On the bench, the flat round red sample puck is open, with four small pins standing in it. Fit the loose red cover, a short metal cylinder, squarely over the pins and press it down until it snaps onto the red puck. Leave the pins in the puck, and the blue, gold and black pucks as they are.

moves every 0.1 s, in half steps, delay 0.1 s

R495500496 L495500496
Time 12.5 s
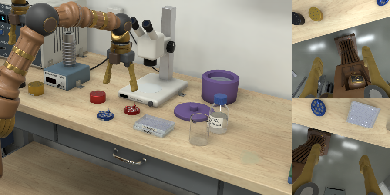C523 R481658637500600500585500447100e425586582 L389640684500600500585500447100e319584646

R493500508501500498500
R489504525504500498500
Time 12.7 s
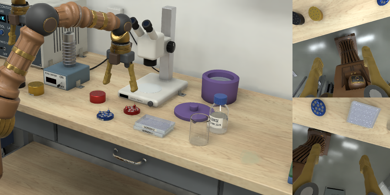C523 R481658637500600500585500447100e425586582 L389640684500600500585500447100e319584646

R479512551507500495500
R471520579511500494500
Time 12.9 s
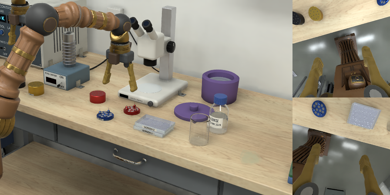C523 R481658639500600501585500447100e425586583 L389640684500600500585500447100e319584646

R463524600512500492500
R457528616514500491500
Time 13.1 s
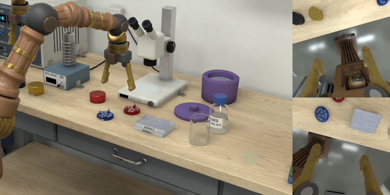C523 R479660646502600503585500447100e424587586 L389640684500600500585500447100e319584646

R455530625515500492500
R452532628515500492500
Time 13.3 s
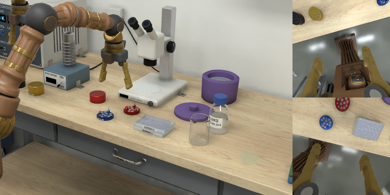C523 R476662655504600507585500447100e423588590 L389640684500600500585500447100e319584646

R452532628515500492500
R454530627515500492500
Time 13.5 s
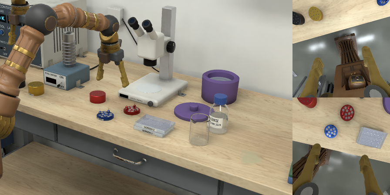C523 R473665665506599510585500447100e421590596 L389640684500600500585500447100e319584646

R451530627516500490500
R452530625516500490500
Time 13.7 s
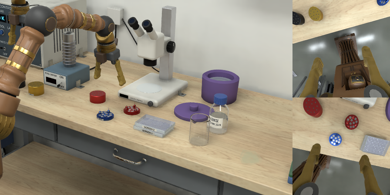C523 R469667675509599513585500447100e420593602 L389640684500600500585500447100e319584646

R452532625515500492500
R455534625515500492500
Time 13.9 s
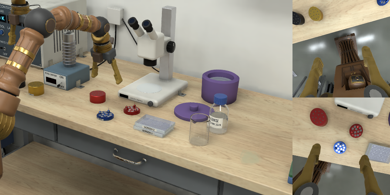C523 R466669685511598517585500447100e418596608 L389640684500600500585500447100e319584646

R453538624515500492500
R453546621515500492500
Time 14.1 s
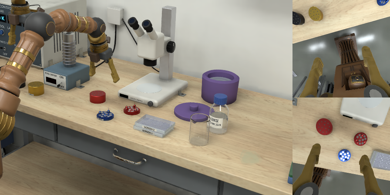C523 R463672695513597520585500447100e417600614 L389640684500600500585500447100e319584646

R455556612515498492500
R460566598514498493500
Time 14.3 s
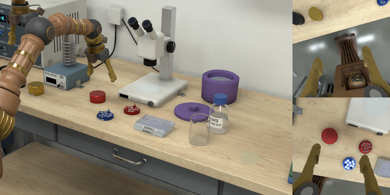C523 R460676705515596524585500447100e415606620 L389640684500600500585500447100e319584646

R468570573511498494500
R476564546
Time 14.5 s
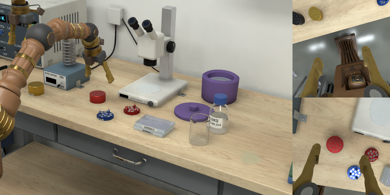C523 R457681713517595526585500447100e414612626 L389640684500600500585500447100e319584646

R484548521
R490528505
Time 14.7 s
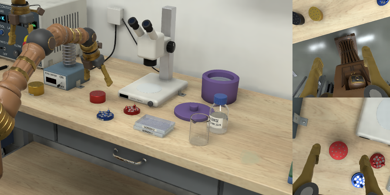C523 R456685717517594528585500447100e414617630 L389640684500600500585500447100e319584646

hold
hold
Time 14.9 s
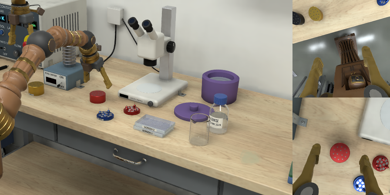C523 R455688718518594528585500447100e413619631 L389640684500600500585500447100e319584646

hold
hold
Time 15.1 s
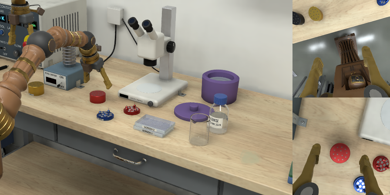C523 R455689718518594529585500447100e413620631 L389640684500600500585500447100e319584646

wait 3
R496496489
hold
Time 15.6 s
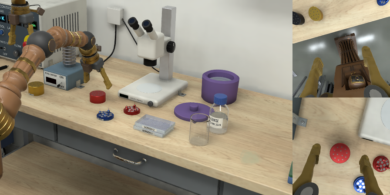C523 R455689718518594529585500447100e413620631 L389640684500600500585500447100e319584646

hold
hold
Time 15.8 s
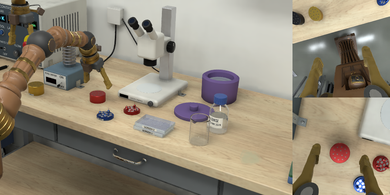C523 R455689718518594529585500447100e413619631 L389640684500600500585500447100e319584646

R495500490
R495516490
R494534489
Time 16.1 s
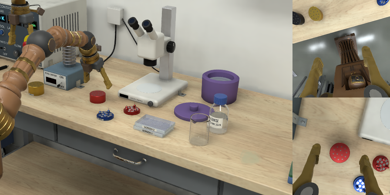C523 R455689718518594529585500447100e413619631 L389640684500600500585500447100e319584646

R494558489
R494572489
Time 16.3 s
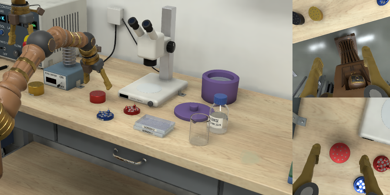C523 R455690718518594529585500447100e413620631 L389640684500600500585500447100e319584646

R495568490
R497556492
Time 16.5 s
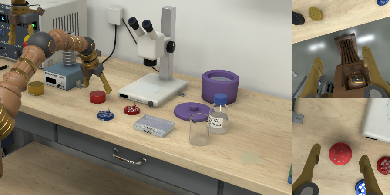C523 R455694718518594529585500447100e413621632 L389640684500600500585500447100e319584646

R497534492
hold
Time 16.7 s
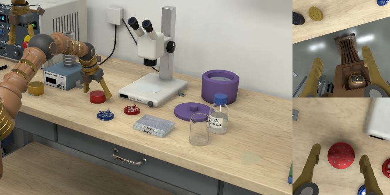C523 R455701718518594529585500447100e414623632 L389640684500600500585500447100e319584646

R495504493
R495500493500500500460
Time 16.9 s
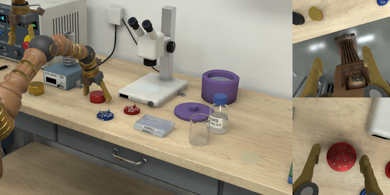C523 R455703718518594529585500447100e414624633 L389640684500600500585500447100e319584646

R495498493500500500460
R497498492500500500460
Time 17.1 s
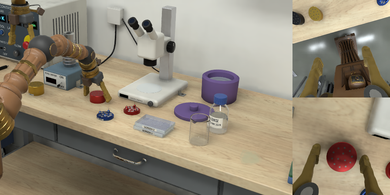C523 R455703718518594529585500447096e414624633 L389640684500600500585500447100e319584646

R497498492500500500460
R497498492502500501490
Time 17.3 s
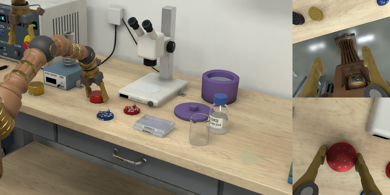C523 R455703718518594529585500447067e414624633 L389640684500600500585500447100e319584646

R497498495502500501490
R497498495502500501490
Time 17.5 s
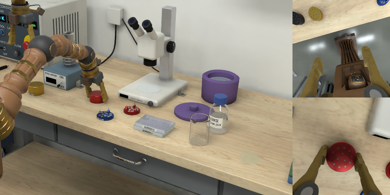C523 R455703717518594529585500447066e414624633 L389640684500600500585500447100e319584646

hold
hold
